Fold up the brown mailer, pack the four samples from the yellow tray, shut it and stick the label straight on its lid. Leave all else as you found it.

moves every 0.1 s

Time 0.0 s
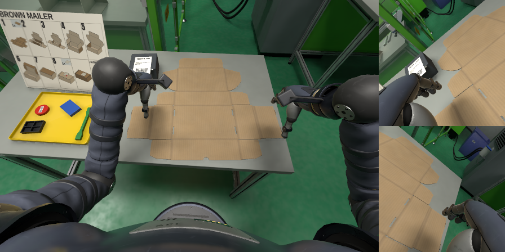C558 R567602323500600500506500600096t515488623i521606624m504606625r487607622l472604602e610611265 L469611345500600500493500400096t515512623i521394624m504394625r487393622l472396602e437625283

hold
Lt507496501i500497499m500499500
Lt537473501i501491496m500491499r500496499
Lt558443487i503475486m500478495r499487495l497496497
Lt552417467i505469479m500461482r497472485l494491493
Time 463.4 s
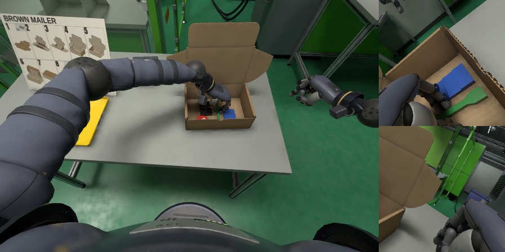C558 R594615357466584541484451586000t521544580i518545624m506543574r490541567l478539559e640564245 L533646363499600501400499495011t515466625i524440625m506440625r490457556l478458550e445570326

R502502510504497506500
R502502515506496508500i500502501e493534501 Li500499500
R503502517507496510500
R504501519509496512500 Lt499499500
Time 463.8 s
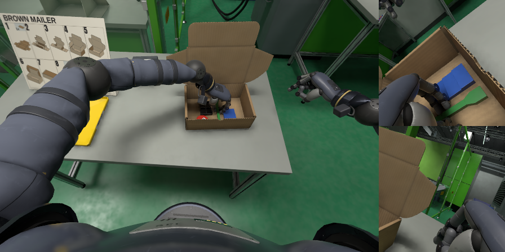C558 R595615363453575546486442580000t521544580i518547624m506543574r490541567l478539559e637577246 L533646362500600501400500495012t515467624i524440625m506440625r490457556l478458550e445570326

R505503518509496513500e475557506
R504503519506496513500e472550513
R503503520503496513500
R501503521500496514500e478525525 Li500498500
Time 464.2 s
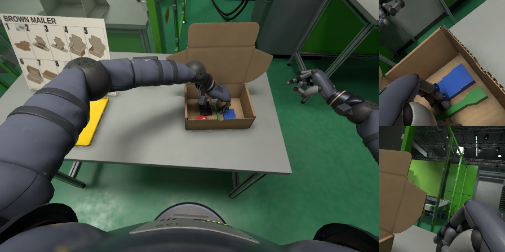C558 R596615371436560548494433574000t521544580i518547624m506543574r490541567l478539559e626598251 L533646362500600501400500495012t515467624i524440625m506440625r490457556l478458550e445570326

R499503522496497514500
R498503523494497514500
R498502523494496514500 Lt499499500
R495502522494496514500
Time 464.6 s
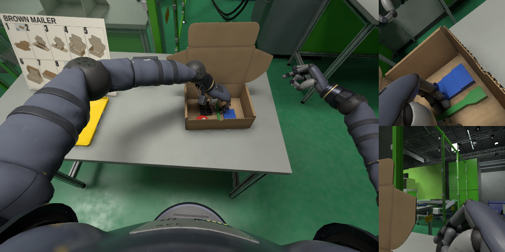C558 R594615380421547540504439579000t521544580i518547624m506543574r490541567l478539559e619602264 L533646362499600501400499495012t515467624i524439625m506440625r490457556l478458550e445570326

R493502521494497514500
R491503519494497514500e479505527 Li500500501
R490503518494497514500
R487503514494496514500
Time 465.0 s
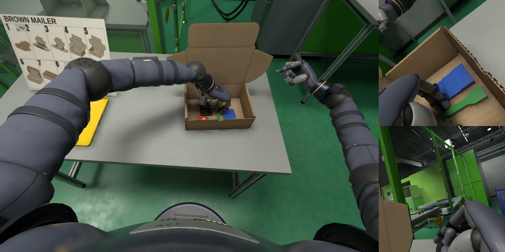C558 R589616387411532532511448585000t521544580i518547624m506543574r490541567l478539559e611604276 L533647362500600501400500495012t515467624i524440625m506440625r490457556l478458550e445571326

R485503511494496513500
R477504507496498509500e485510506 Lt499498500
R470504504498499505500
R472503502
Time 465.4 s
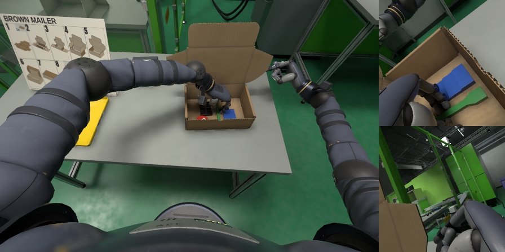C558 R578616389406522527514454588000t521544580i518547624m506543574r490541567l478539559e604607280 L533646362500600501400500495012t515467624i524440625m506440625r490457556l478458550e445571326

R479502502499500501500 Li500499500
R489502501 Lt499498500
hold
hold
R501502502
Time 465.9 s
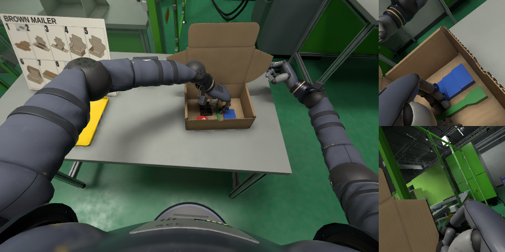C558 R574616389406522527515454588000t521544580i518547624m506543574r490541567l478539559e603609279 L533646362499600501400500495012t515466624i524439625m506440625r490457556l478458550e445570326

hold
hold
R501502503
R501503504
hold
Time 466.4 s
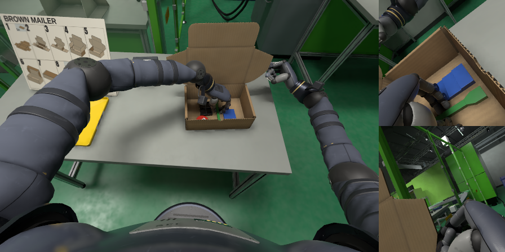C558 R574616389406522527515454588000t521544580i518547624m506543574r490541567l478539559e603609279 L533646362499600501400499495012t515466625i524439625m506440625r490457556l478458550e445570326

hold
hold
R501499498
R501497494
R502497488500501499500
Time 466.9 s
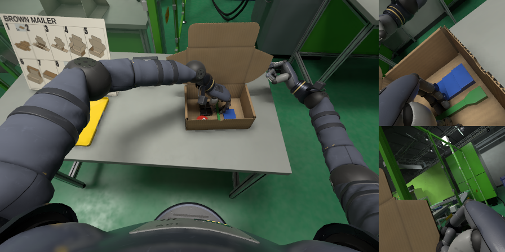C558 R574615388406522527515454588000t521544580i518547624m506543574r490541567l478539559e604610277 L533646362499600501400499495012t515466625i524439625m506440625r490457556l478458550e445570326

R501498484 Lt499499499i500500499
R500499482
R498500482500501499500i499500500
R497502481499502499500i499499499 Lt499499500
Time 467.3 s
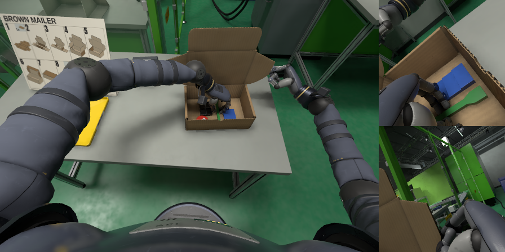C558 R574615380407524529515454588000t521544580i517549625m506543574r490541567l478539559e608612267 L533646362499600501400499495012t515467624i524439624m506440625r490457556l478458550e445570326

R495502481498503499500i500498499 Lt499500500i500498501m500499500r500503510l501503509
R491502483498505498500 Lt500495499i499500500m500501499r500503509l501503508
R487502486497505498500 Lt501490497i499503499m500504498r500501505l501502505
R484501489497506497500 Lt501486496i499504499m500506498r500499497l500499498
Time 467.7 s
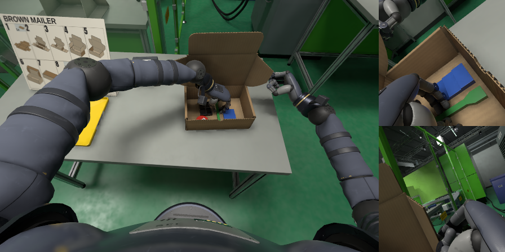C558 R570615372410528534520457588000t521544580i517551625m506543574r490541567l478539559e611613256 L532647362499600501400499495011t515467624i523439624m506441624r490460564l479461558e445570326

R481499492497507497500i500496499 Lt501485495i499505498m500505498r500500497l501500497
R480498496497508498500i500496499 Lm500504499r500500497l501499498
R480497500497508498500i501494498 Lt501488497r500499497l500499498
R484497503498506499500i500497499 L502509499t501490497i500502500r500499497l500500498
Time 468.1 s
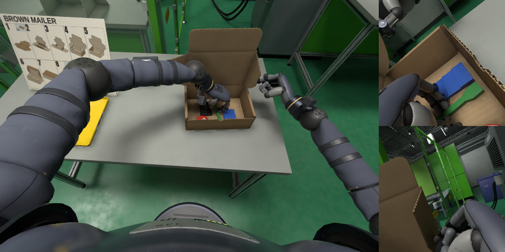C558 R563614370416533543529459587000t521544580i517547624m506543574r490541567l478539559e617610252 L532647363499600501400499495006t516464623i523442623m506444624r490459560l479460554e445571326

R488497503499504499500 Ll500500498
R493499502499502499500 L501510499t500492498i500502500m500503499r500499498l500499498
R498500502499501500500 Lt500494498i500501500m500502499l500499498
Ri500501500 Lt499495499i500499500m500501500r500499498
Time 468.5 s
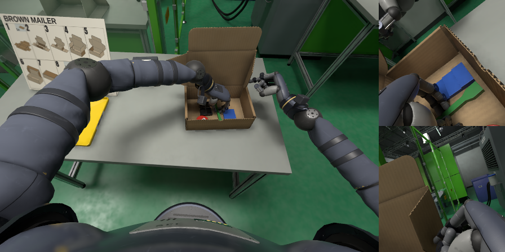C558 R560613370418534546532460586000t521544580i517546624m506543574r490541567l478539559e620606254 L532647363499600501400499495007t516464623i523442624m506444624r490458557l479459552e445571326

Lt499497500m500500501r500499499
Lt499498500i501498501m500499501r500500501l500500501
R497501502500501500500 Ll500500502
R495501503499502500500 Lt499499500r500501503
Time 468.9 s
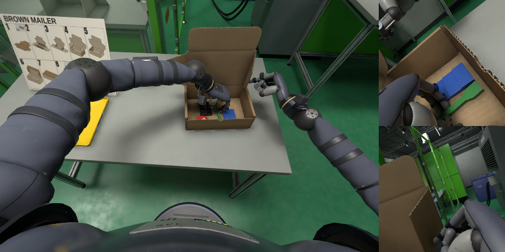C558 R559613370419534547533460586000t521544580i518545624m506543574r490541567l478539559e620605254 L533647363499600501400500495008t516465623i523441624m506443625r490458557l478459552e445571326

R494501503499503499500 Ll501501502
R494501502499503499500 Lt499500500m500499500r500501503l501501502
R494502502498502500500 Li500498500r500501503l501501503
R495502502498502500500i499503501 Lt499501501i500498501
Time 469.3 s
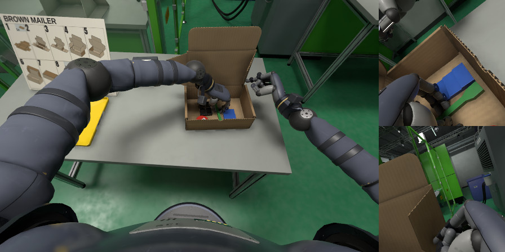C558 R557613371421536549536462585000t521543580i518545623m506543574r490541567l478539559e623600257 L533647363500600501400500495009t516465623i523441624m506442625r490459561l479460555e445571326

R494501503499503500500 Lt499500501r500501502l500501502
R494501505499503500500 Lt499497500i500500501m500501500l500500501
R495501505499503500500i499504501 Lr500500499l500500499
R496501505499503499500 Lt499498500i500499500
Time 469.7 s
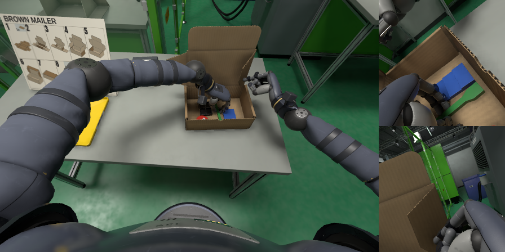C558 R555613372423536552540463584000t521544580i517546624m506543574r490541567l478539559e625597260 L533646363500600501400500495009t516465624i523441625m506442625r490460562l479460556e445571326

R495501505498502499500
R495501506498502500500i499505501 Lt499499500
R495500506499503500500 Lr500500501l500500501
R495500506499503500500 Lt499500500r500500502l500500502
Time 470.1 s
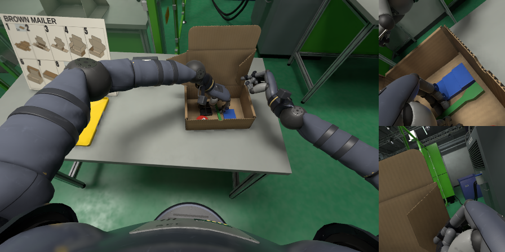C558 R553613374425538555543464583000t521544580i517546624m506543574r490541567l478539559e625595264 L533647363499600501400500495009t516465624i523440625m506442625r490459561l479460555e445571326

R496500506499503500500i499505502
R496501506498503500500i499506502 Lr500500502
R495501506498503500500 Lt499500500m500500501l500500501
R495501507499503500500i499503501
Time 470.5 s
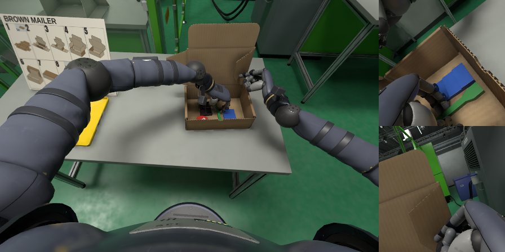C558 R551612375428539557546466582000t521544580i517551625m506543574r490541567l478539559e624593267 L533647363499600501400500495009t516465624i523441625m506442625r490459564l479460557e445571326

R496502507499503500500
R497502506499503500500i499501500 Li501498501m500499500
R496502506499504501500i499500500 Lt499500501r500500501
R496503506499503501500 Ll500500501
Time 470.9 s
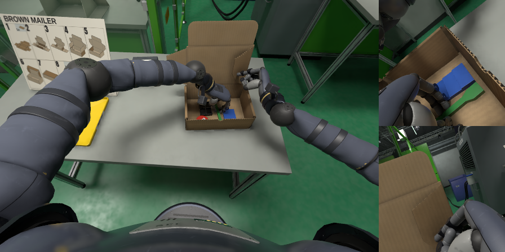C558 R549613377431539561551467579000t521544580i517551625m506543574r490541567l478539559e622594270 L533647363500600501400500495009t516465624i523441625m506442625r490459564l479460558e445571326

R497502506499503500500i499502500
R498502507498503499500i500499500
R498502507498503500500i500499500 Lt499501500
Li500499500
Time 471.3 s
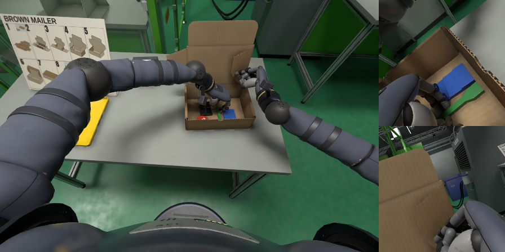C558 R548613380433540563554468578000t521544580i517549625m506543574r490541567l478539559e621595273 L533646363500600501400500495009t516465624i524440625m506442625r490459565l478460559e445571326

R499502503499501500500
hold
hold
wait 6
R499502505
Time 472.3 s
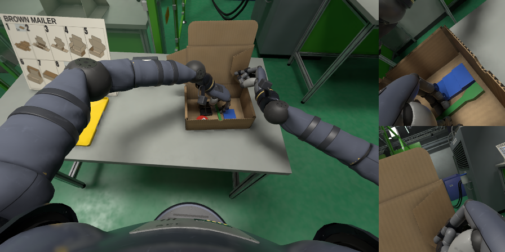C558 R548613380434541563555469578000t521544580i517547624m506543574r490541567l478539559e620595273 L533647363500600501400500495010t516465624i524440625m506442625r490459565l478460559e445571326

R497503508500501500500
R497503507
R499502504499501500500i499503501
hold
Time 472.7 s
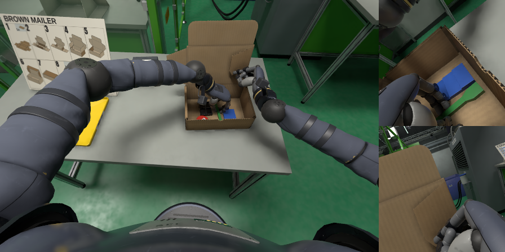C558 R547613381435541564556469577000t521544580i517547624m506543574r490541567l478539559e619595275 L533647363500600501400500495010t516465624i524440625m506442625r490459565l478460559e445571326

hold
hold
R504501497501497500500
R507500491502493500500i499503501
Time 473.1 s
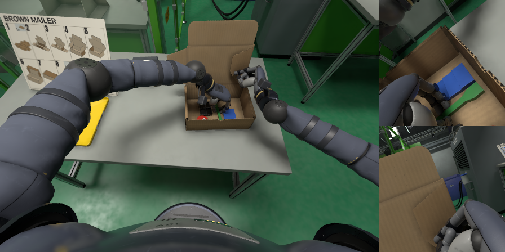C558 R548613380433540562553468578000t521544580i517548625m506543574r490541567l478539559e620595274 L533647363500600501400500495010t516465624i524440625m506442625r490459565l478460559e446571326

R512500486504489500500 Lt499501500m500498500
R517501484505486500500
R519501487504485500500
R519501492504485500500 Lt499499500
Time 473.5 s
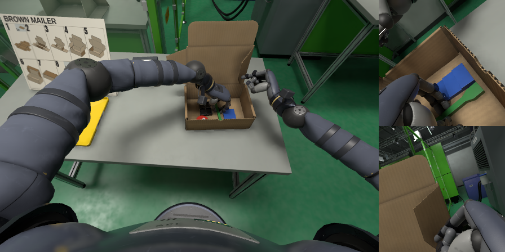C558 R554612373421537550536462585000t521544580i517550625m506543574r490541567l478539559e625595263 L533647363500600501400500495011t516466623i523440625m506440625r490459565l478460559e445571326

R521502498504485499500 Lt500495499i500501500m500502499r500500498l500500498
R525505500503486497500i500499500 Lt500492499i500503500m500503499r500500497
R527501500503488493500i500498499 Ll501499497
R525496499504491490500 Lm500504499r500500497
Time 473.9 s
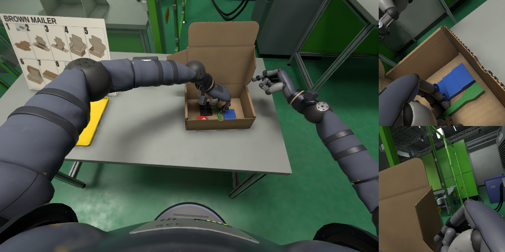C558 R565613371416541536516456588000t521544580i517548625m506543574r490541567l478539559e617608256 L533646363500600501400500495009t516465624i524441625m506442624r490459562l479460556e445571326

R524491498504493487500 Lt499495499i499501500m500502500r500500497l501499498
R524487496503494486500i500499500 Lt499496499l500500498
R521483496502495485500i500498500 Lt499497499r499499498
R516482496502495485500i500499500 Lt500498500m500501500r499499500
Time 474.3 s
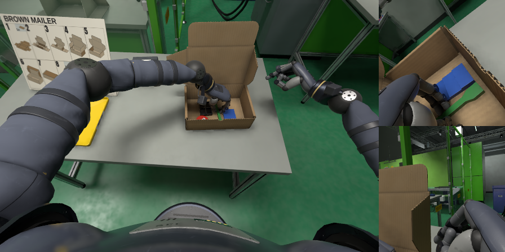C558 R574607369424557531498450587000t521544580i517547624m506543574r490541567l478539559e624600256 L533646363500600501400500495008t515465624i523441625m506443624r490459559l479460554e445571326

R511482496503496485500i500501500 Lt500499500i500499500r500500501l500500501
R507481497503498484500i500501500e519470498 Lr500500503l500501502
R504479496503499484500
R503478495503500485500 Lm500500501r500500503l500501502
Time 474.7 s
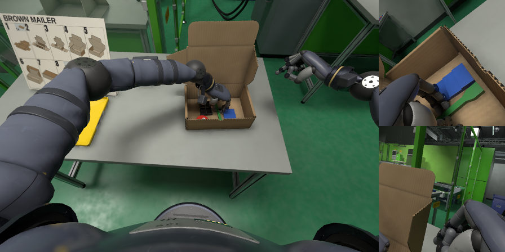C558 R578598366439572532483448584000t521544580i518545624m506543574r490541567l478539559e632587255 L533646363500600501400500495008t516465624i523441625m506443625r490459562l478460556e445570326

R502477495504500485500i500502501 Lt499500500
R501475494504499484500 L500510499l501500502
R501479495502499487500 Li501499500r500500501
R500485497501500491500 L499510499
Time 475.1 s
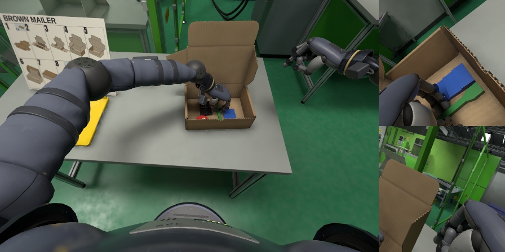C558 R579588363455582536472449581000t521544580i518547624m506543574r490541567l478539559e636576254 L533646363500600501400500495009t516465624i523440625m506443625r490459564l479461558e445570326

R500492499501500495500
hold
Lr500501501
R501501502500500500500
hold
Rt499501505i499507502m500500502
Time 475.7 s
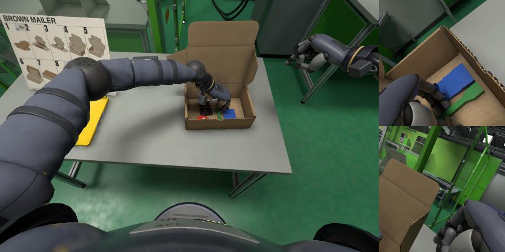C558 R579587363458583537470449581000t521544580i518548624m506543574r490541567l478539559e637574254 L533646363500600501400500495009t516465624i524440625m506443625r490460565l479461558e445570326

Rt498495524i499521504m500500516
Rt496473541i501541503m499518538
Rt495449537i503547499m500551547
Rt496452521i505541496m501557535
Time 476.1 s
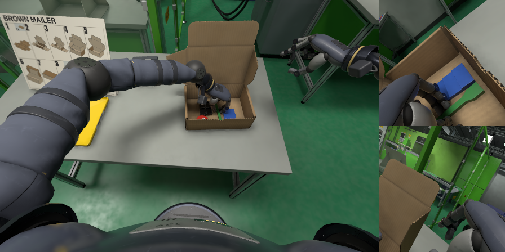C558 R579587363458583537470449581053t517511624i519587629m505572620r490541567l478539559e637574254 L533646363500600501400500495009t516465624i524440625m506443625r490460565l479461558e445570326

Rt498467504i506524496m502542514
Rt499486498i504512497m501519500l501500500
Ri502506498m500510499
Rt500497499
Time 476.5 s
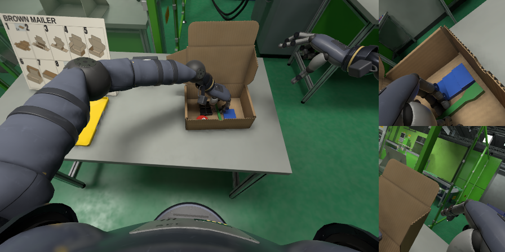C558 R579587363458583537470449581096t515489623i523603625m506604625r490541567l479539559e637574254 L533646363500600501400500495009t516465624i524440625m506443625r490460565l479461558e445570326

hold
Rt500499500
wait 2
R495496502499501498500t500502501i501501500m500498500 L500501499
R490489503499502497500t500504501i501500500r500500499 L500491498
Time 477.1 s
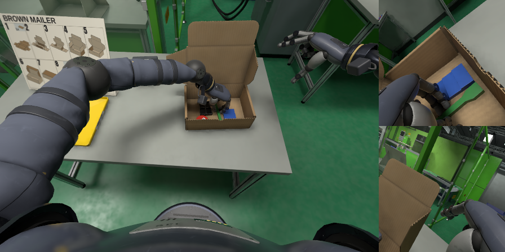C558 R577585363459584536470450582096t515488623i524603625m506606625r490541567l479539559e636573254 L532646362499600500400499496010t515465624i524440625m506443626r490460565l479461558e445570326

R483481504498503495500t500509503i500497501m500495501r500500497l500501498 L499475498499500499500
R477475503497504494500t500506501i500494500m500493500r500499500l500501500 L497461497499499498500m500500499
R475473503497504493500t500506500i500491500m500489500l500500501 L494458494500498498500t500501500m500497499
R476475504498505493500t500507499i500491499m500489499r500500501 L489461492500498497500
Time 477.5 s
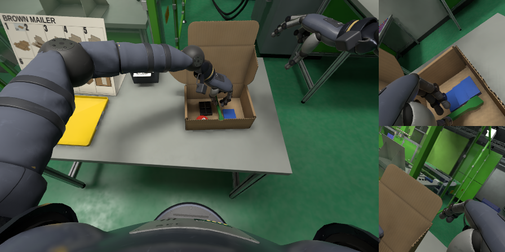C558 R568575364469589535471456585083t515497625i524594626m506596625r490540566l479539559e634574264 L531630360502600500400502494010t515466624i524440625m506441625r490460565l479461558e439561327

R476478507498505492500t500508500m500494500 L483469492500497494500t500502500m500497500r500500501l500500502
R473480508497505492500i500499500l500500499 L476476492500497491500i500499500
R506505498501499502500t500512501i500495501m500494500r500500497l500500497 L505506502500501502500
Rt500515500i500493500m500491499l501500497
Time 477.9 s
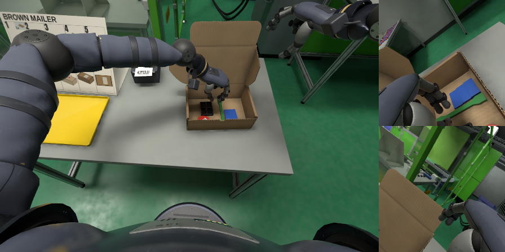C558 R567573365474590535471459586067t515507625i524589626m506589625r490540564l479539558e633574273 L530626359505600500400505493013t515467624i524439625m506439625r490460566l479461560e434556326

Rr500500497
Rt500511499i500493500m500493500r500500497l501501497
Rt500510498i500491499m500492499r500500497
R492498501t500493500i500499500m500500501r500500502l500500502 L493499501500500499500
